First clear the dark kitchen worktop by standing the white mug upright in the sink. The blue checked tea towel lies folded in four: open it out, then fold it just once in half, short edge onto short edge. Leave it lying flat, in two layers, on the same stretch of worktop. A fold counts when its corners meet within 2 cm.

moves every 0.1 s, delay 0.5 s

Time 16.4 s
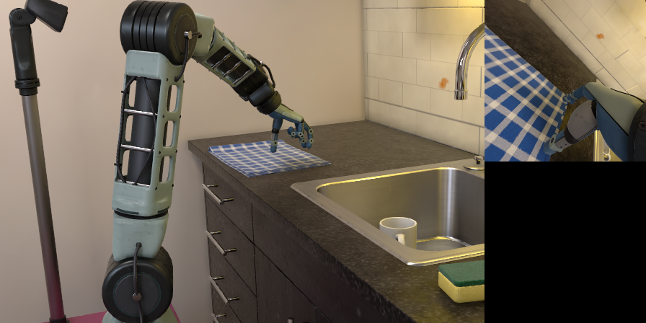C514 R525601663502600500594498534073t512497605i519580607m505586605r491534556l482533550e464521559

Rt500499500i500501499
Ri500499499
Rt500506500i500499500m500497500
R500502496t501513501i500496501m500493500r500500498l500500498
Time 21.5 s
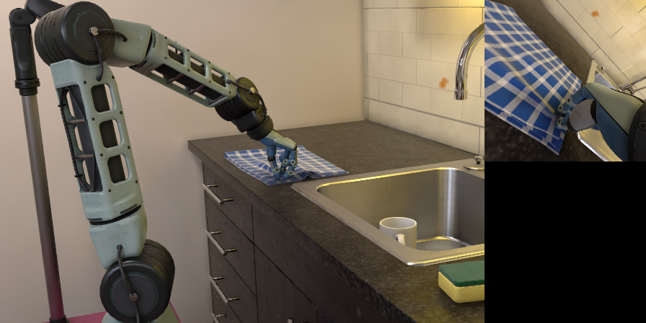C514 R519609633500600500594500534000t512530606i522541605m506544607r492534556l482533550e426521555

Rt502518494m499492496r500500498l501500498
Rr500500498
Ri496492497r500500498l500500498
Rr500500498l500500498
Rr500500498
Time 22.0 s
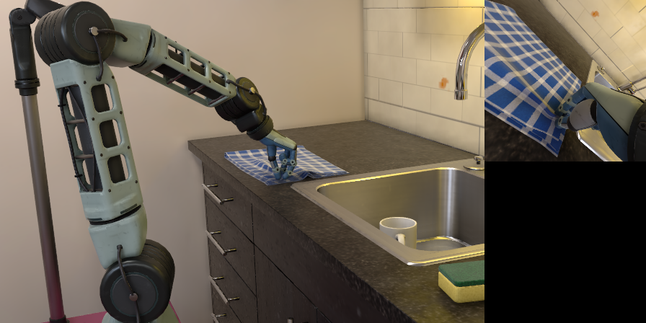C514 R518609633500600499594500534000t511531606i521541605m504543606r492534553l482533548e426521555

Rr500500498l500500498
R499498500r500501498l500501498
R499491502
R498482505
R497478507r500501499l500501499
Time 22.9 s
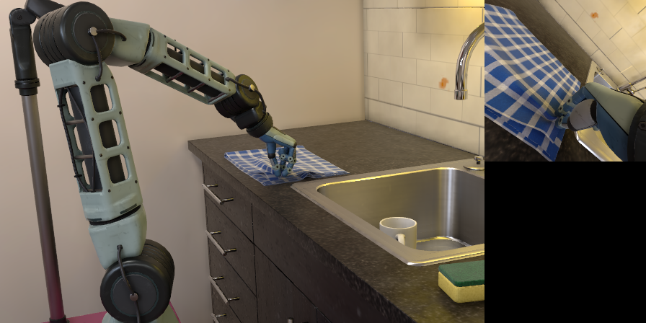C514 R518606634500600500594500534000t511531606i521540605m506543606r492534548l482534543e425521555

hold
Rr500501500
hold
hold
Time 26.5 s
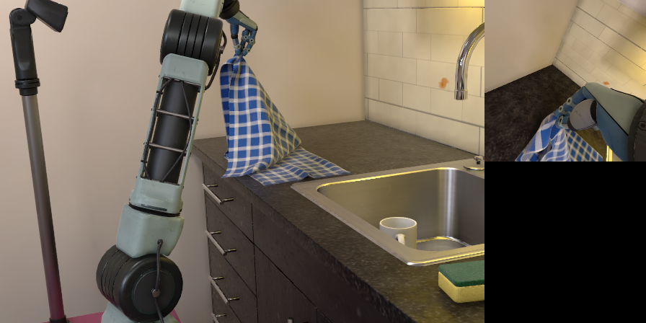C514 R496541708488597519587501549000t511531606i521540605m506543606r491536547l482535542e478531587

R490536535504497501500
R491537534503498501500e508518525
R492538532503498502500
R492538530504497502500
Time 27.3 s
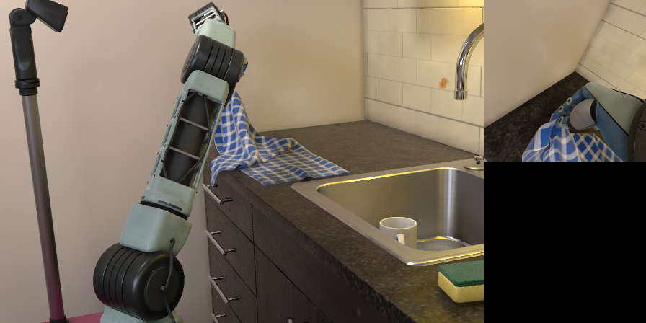C514 R487569742482595527583500555000t511531606i521540605m506543606r491536547l482535542e485546612

R495528516503498501500
R496526513503498501500
R496524511502499501500
R497524509
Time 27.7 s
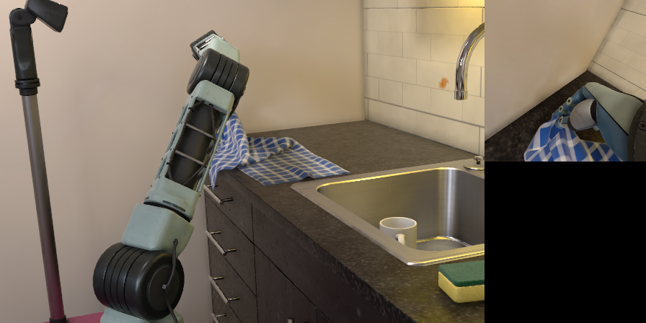C514 R484587756478593531581500558000t511531606i521540605m506543606r491536547l482535542e486554621

R498522507501499500500
R499514504
R498503501
hold
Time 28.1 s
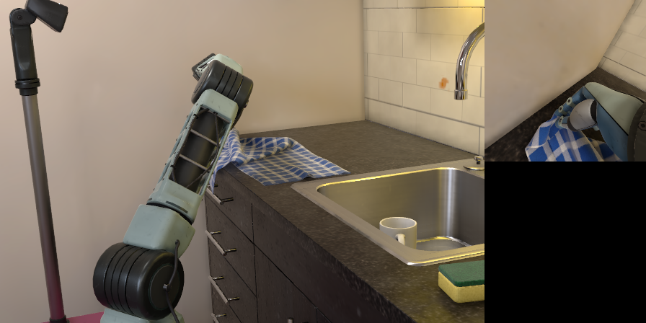C514 R482601763476591533579498561000t511531606i521540605m506543606r491536547l482535542e488559626

hold
hold
hold
Rt503511496i499498499m499498497r500500501l500500501
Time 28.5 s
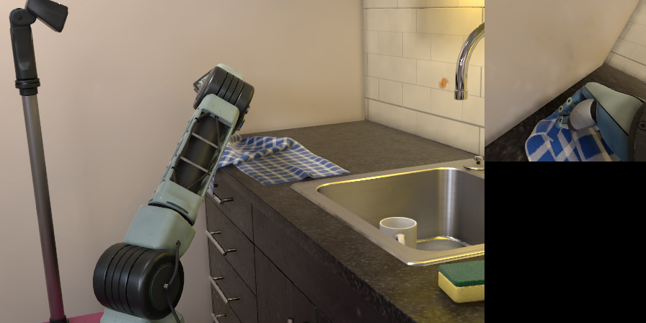C514 R482609766476591534579498561000t511531606i521540605m506543606r491536547l482535542e488562628

Rt502499499i501509501m499508499r500499502l501499503
Rt502490499i500517501m499514499r500498507l501498506
Rt502488499i500518501m500514500r500499504l500499504
Ri499513499
Rt500496500i499506499m500503500r500500502l500500501
hold
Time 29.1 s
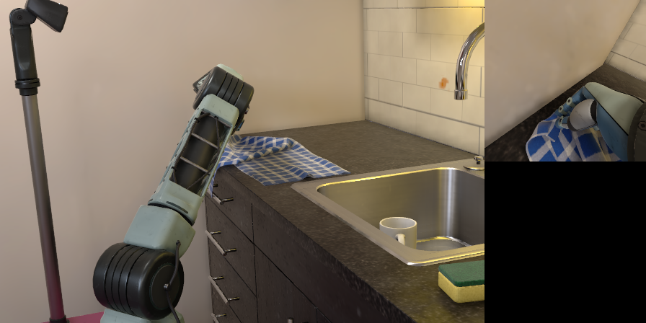C514 R481609766476591534579498561000t511531605i520540605m506544606r492536548l482535543e488562628

R500495497l500500501
R501477490r500500501l500500501
R501460482500501500500t500497500i500503500m500504500e501483483
R502461474498506500500t500493500i500507500m500507500e497480480
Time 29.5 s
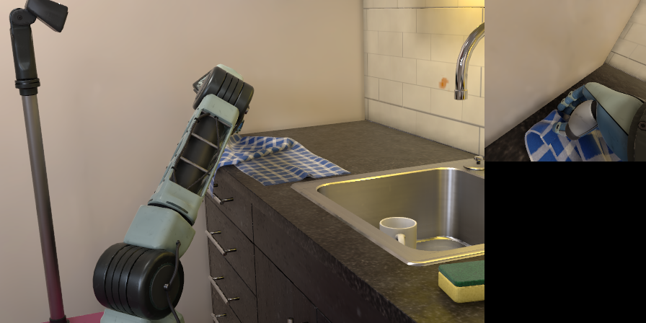C514 R481609766476591534579498561026t513520604i520558606m505559605r492535552l482533548e488562628

R505473468495512500500r500499501l501500501e492478480
R505484464493515499500e489479481
R506491462493516499500
R507494461492517499500
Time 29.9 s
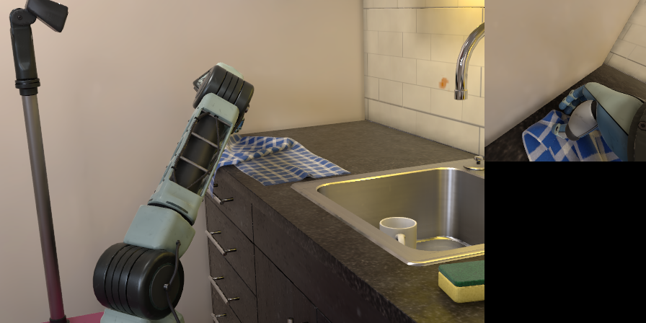C514 R482602763476591534579498561027t513520605i520559605m505559605r492535554l482533549e488558624

R507494461492517499500
R507495460492517499500
R506495460492517499500
R506495460492518500500e493489487
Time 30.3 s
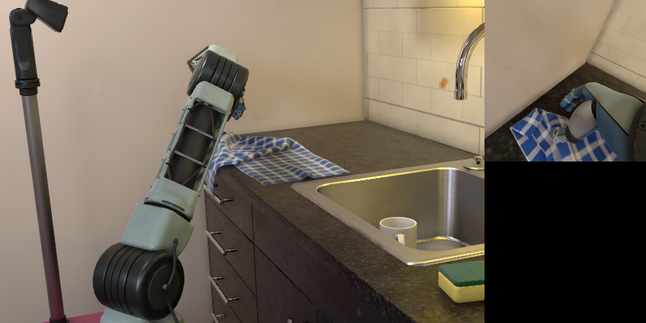C514 R484593749482593531589502546040t513513605i520566606m505565605r492534555l482533550e484548615

R507494460492518500500e495491488
R508495460492518499500e494491488
R507495461492517499500
R507496461491517499500
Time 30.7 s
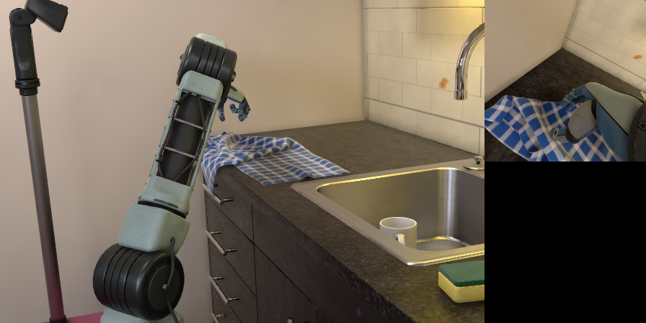C514 R488591732490597524598504521040t513513605i520566606m505566605r492534556l482533550e478541608

R507497461491517499500
R507498461492517500500
R508500460493518500500
R509502458495518500500
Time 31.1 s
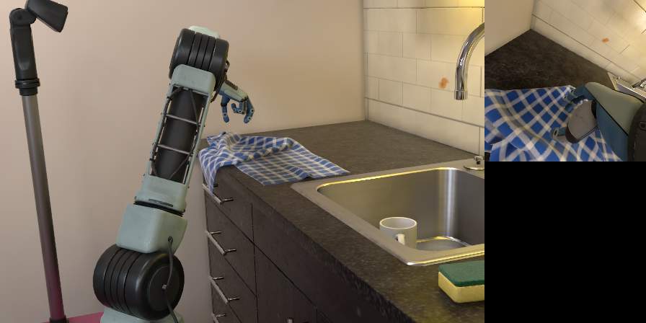C514 R492589714496599515600504494040t513513605i520566606m505566605r492534556l482533550e476536602

R510504456498519500500
R510505454500519500500e497489476
R510506455500519500500
R511508455499519500500
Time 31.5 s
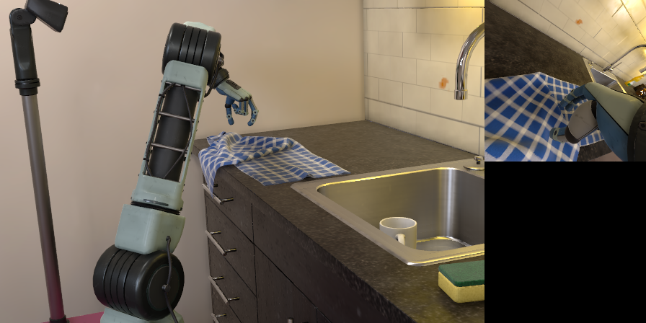C514 R496589697499600503595502468040t513513605i520566606m505566605r492534556l482533550e473533596

R510509456499519500500
R511509456500519500500
R511509455500519500500
R511509455500519501500
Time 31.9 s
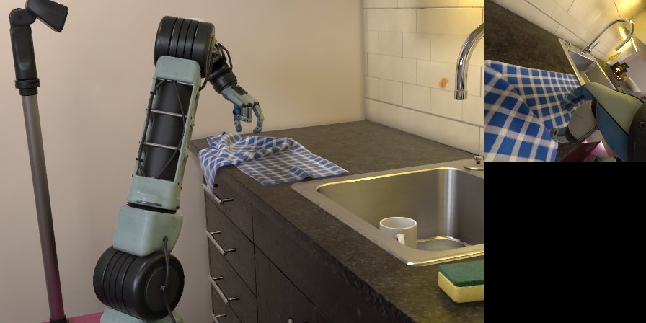C514 R500591678500600501581500442040t513513605i520566606m505566605r492534556l482533550e471528586

R511509455500519501500
R510509456500518500500
R509508459500517500500
R506504474500511500500
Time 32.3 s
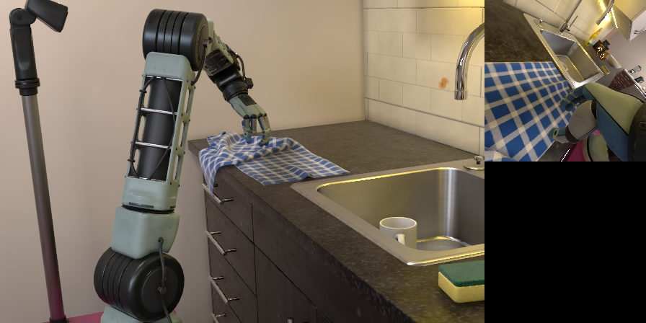C514 R506596658500600501561500421040t513513605i520566606m505566605r492534556l482533550e467524576

hold
hold
hold
R499500500
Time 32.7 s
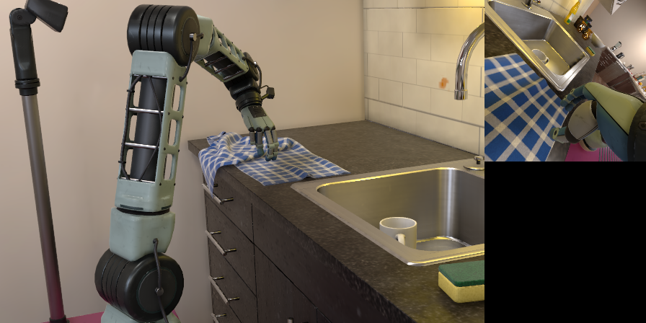C514 R511600639500600501536501407040t513513605i520566606m505566605r492534556l482533550e462522568

R498502500
R495512499
R491523498
R493522498
R497515499
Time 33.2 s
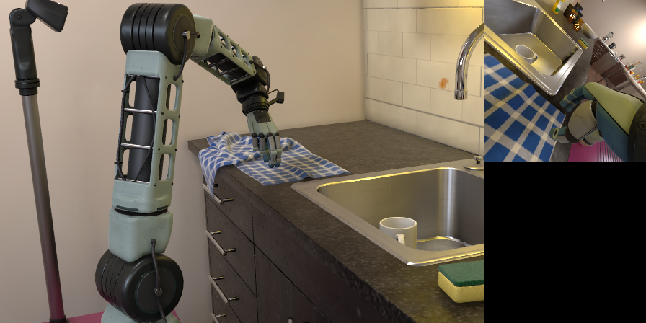C514 R512601635500600501531501405040t513513605i520566606m505566605r492534556l482533550e462522567

hold
R499501500
R499502500
hold
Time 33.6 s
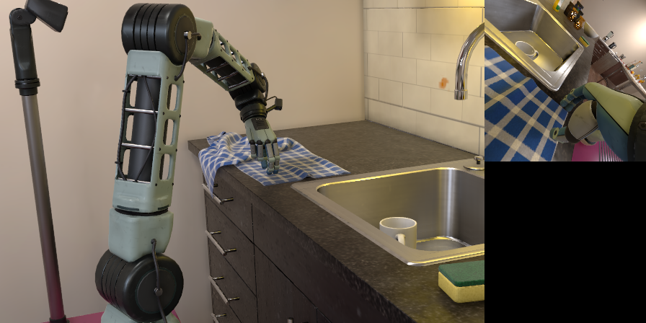C514 R510608634500600501531501405040t513513605i520566606m505566605r492534556l482533550e463522568

Ri501499500
R499500500
R499499500t500505500i500496500m500496501
Ri500495500
Rt500505500i500495500m500495500
Rt500505500i500495500m500494500
Ri500495500m500495500
Rt500505500i500495500m500495500
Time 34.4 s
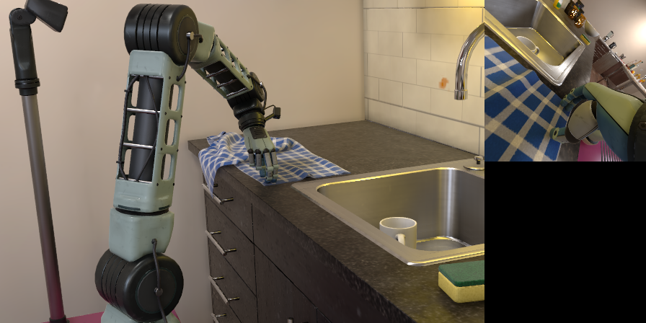C514 R509610634500600500531500405040t513513605i520566605m505565605r492534556l482533550e463522569

Rt500505500i500495500m500495500
Rt500506500i500494500m500495500
Rt500506500i500494500m500495500
Rt500507500i500494500m500495500
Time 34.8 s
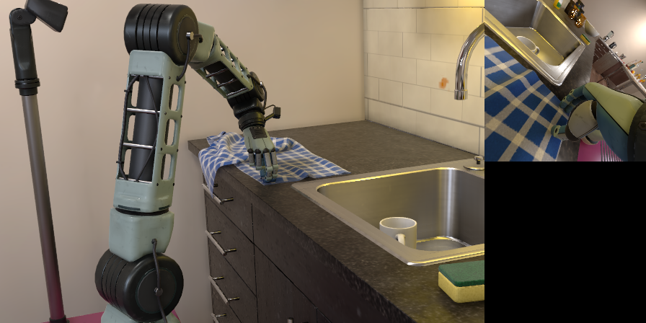C514 R509610634500600501531501405029t513518605i520560605m505559605r492534556l482533550e463522569

Rt500507500i500494500m500495500
Rt500508499i500493500m500495500
Rt500509499i500493500m500494500
Rt500508499i500492499m500494500
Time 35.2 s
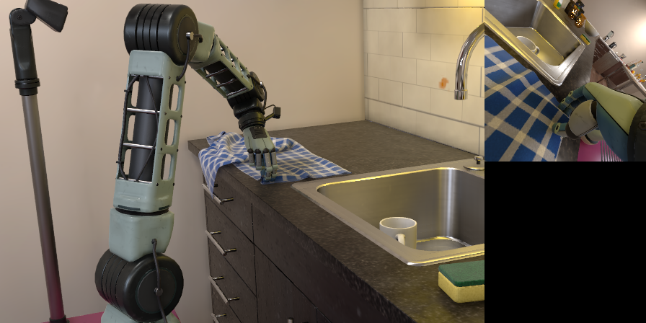C514 R509610634500600501531501405019t513522605i520554606m505553605r492534556l482533550e463522569

Rt500507499i499492498m500494499
Rt500508499i499493498m500493499
Rt500505499i499496499m500497499
Rt501511497i498494498m499495498r500500499l500500499
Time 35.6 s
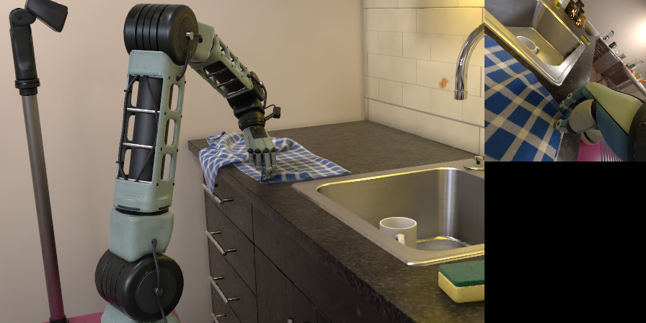C514 R509610634500600501531501405007t513528605i520548606m505547606r492534556l482533550e463522569

R500500500t501517494i497492497m499492496r500500497l500500498
Rt501518494i497491497
Rl501500498
Rt501518494m498492496r500500498l501500498
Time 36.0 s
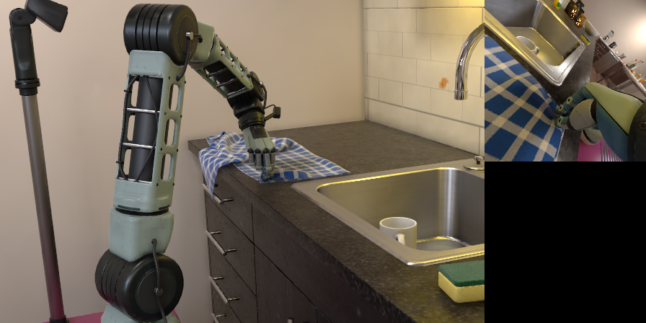C514 R509610634500600501531501405000t513531606i521542606m506543606r492534556l482533550e463522569

Rr500500498
Rr500500498l500500498
Rr500500498l500500498
R499498500r500500498
R502491500r500500498l500500498
R505482501r500501498
